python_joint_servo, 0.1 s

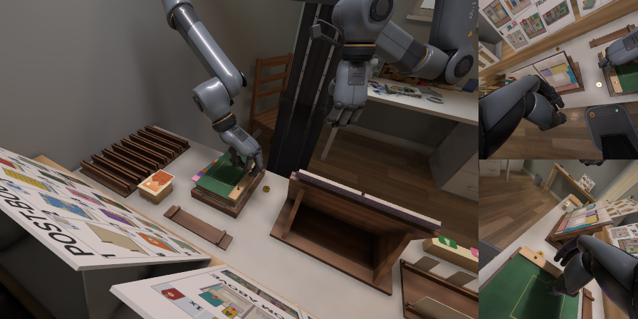R joints 36 52 -83 101 74 -26 -36, 400 -93 98, -2 0 -100, 10 99 0, 43, tips 16 16 124, 26 75 125, 6 75 124, -13 40 66. L joints -1 27 -52 134 3 -113 76, 307 86 271, -44 -8 -90, -83 -34 44, 10, tips 17 -33 124, 25 -60 124, 6 -61 125, -14 -61 121. Torso joints 931. Base. Camera 852 45 513, -73 -25 -64, -38 92 8
right.servo_j([0.621, 0.915, -1.443, 1.771, 1.283, -0.452, -0.634])
right.gripper.move(0.043)
right.move_thumb(0.016, 0.016, 0.124)
right.move_index(0.026, 0.075, 0.125)
right.move_middle(0.006, 0.075, 0.124)
right.move_ring(-0.013, 0.040, 0.066)
left.servo_j([-0.025, 0.464, -0.910, 2.342, 0.057, -1.977, 1.324])
left.gripper.move(0.010)
left.move_thumb(0.017, -0.033, 0.124)
left.move_index(0.025, -0.060, 0.124)
left.move_middle(0.006, -0.061, 0.125)
left.move_ring(-0.014, -0.061, 0.121)
torso.move(0.931)
base.move(0.000, 0.000, 0.000)

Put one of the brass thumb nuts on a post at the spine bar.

right.servo_j([0.607, 1.050, -1.444, 1.870, 1.295, -0.413, -0.612])
right.gripper.move(0.040)
right.move_thumb(0.017, 0.018, 0.123)
right.move_index(0.027, 0.075, 0.125)
right.move_middle(0.006, 0.076, 0.125)
left.servo_j([-0.024, 0.463, -0.912, 2.340, 0.055, -1.977, 1.325])
left.gripper.move(0.011)
left.move_thumb(0.016, -0.033, 0.124)
left.move_index(0.024, -0.060, 0.124)
left.move_middle(0.006, -0.060, 0.124)
left.move_ring(-0.013, -0.061, 0.121)
